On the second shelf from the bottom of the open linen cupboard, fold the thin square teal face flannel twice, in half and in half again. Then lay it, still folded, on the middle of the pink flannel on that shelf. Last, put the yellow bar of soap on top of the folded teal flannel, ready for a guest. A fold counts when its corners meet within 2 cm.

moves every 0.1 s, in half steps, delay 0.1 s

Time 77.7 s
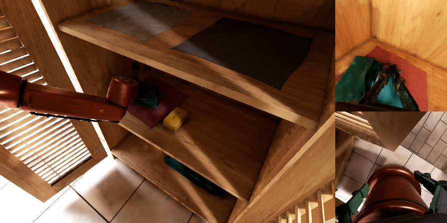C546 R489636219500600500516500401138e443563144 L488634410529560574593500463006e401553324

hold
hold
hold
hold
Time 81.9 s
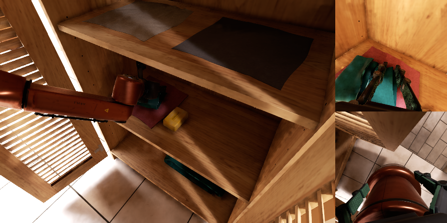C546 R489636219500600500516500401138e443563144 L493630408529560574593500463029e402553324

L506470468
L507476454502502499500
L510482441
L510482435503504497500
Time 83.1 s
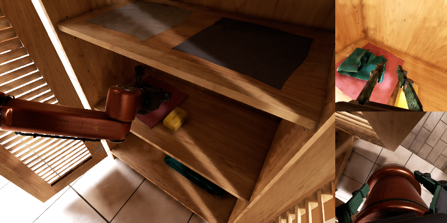C546 R489636219500600500516500401138e443563144 L496621386532557575592500460040e395555313

L495500510
L489502520
L482506537498500501500
L475510548
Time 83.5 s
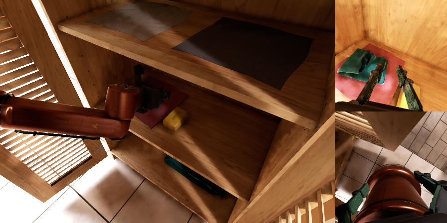C546 R489636219500600500516500401138e443563144 L495622389532558575592500460040e395554315

L471510558498498501500
L469510556
L477508547
L482506534
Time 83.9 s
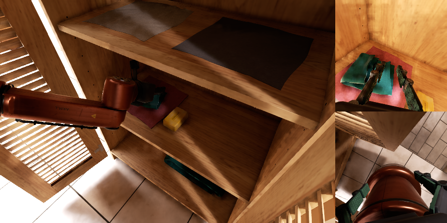C546 R489636219500600500516500401138e443563144 L490624399531558575592500461040e394552320

L490502519497500500500
L495500507
L500498500500500500500
hold
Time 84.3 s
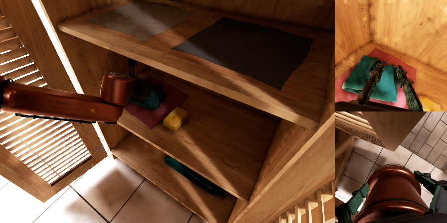C546 R489636219500600500516500401138e443563144 L488624402531559574592500461040e393551321

hold
hold
L505502506500500500489
L511506512
L517510520498498501500
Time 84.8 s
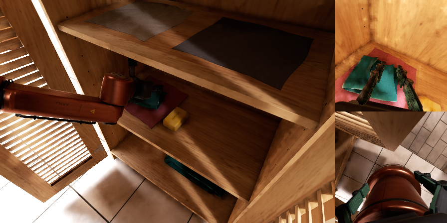C546 R489636219500600500516500401138e443563144 L489624402531559575592500461033e394551322

L520516525
L518518524
L513522518497500500500
L506522510
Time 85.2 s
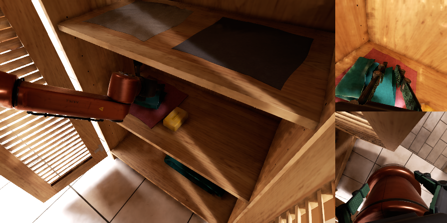C546 R489636219500600500516500401138e443563144 L492627406530559574593500462029e400552324

L502522506
L503518503
L501512502
L501506502
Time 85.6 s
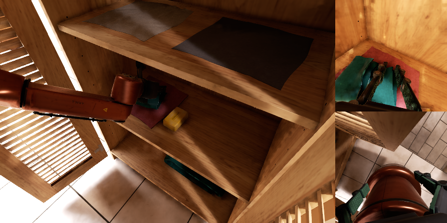C546 R489636219500600500516500401138e443563144 L493631408531560574593500462029e402553324

hold
hold
L502498499500500500471
hold
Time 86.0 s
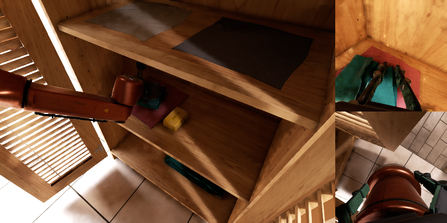C546 R489636219500600500516500401138e443563144 L493632408531560574593500462029e403553324

hold
hold
hold
hold
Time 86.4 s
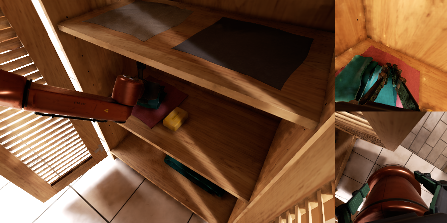C546 R489636219500600500516500401138e443563144 L493632408530560574593500462003e403553324

hold
hold
hold
hold
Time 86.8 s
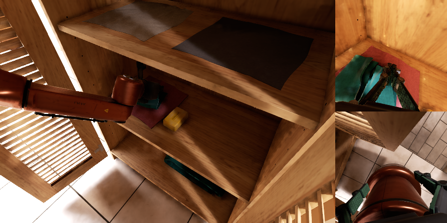C546 R489636219500600500516500401138e443563144 L493632408531560574593500462002e403553324

L502500499
L504500499
L510500496
L513500494
L516500491
L515500493
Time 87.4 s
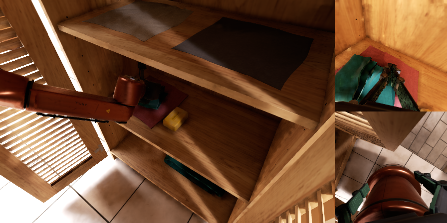C546 R489636219500600500516500401138e443563144 L495632407531560574593500462002e404554324

L514498495
L510498496500500500523
hold
hold
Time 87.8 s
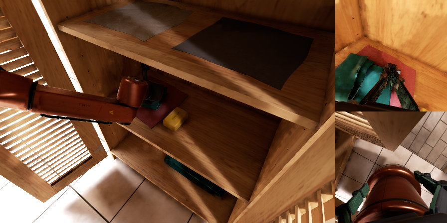C546 R489636219500600500516500401138e443563144 L497632406530560574593500462008e406554324

hold
hold
hold
hold
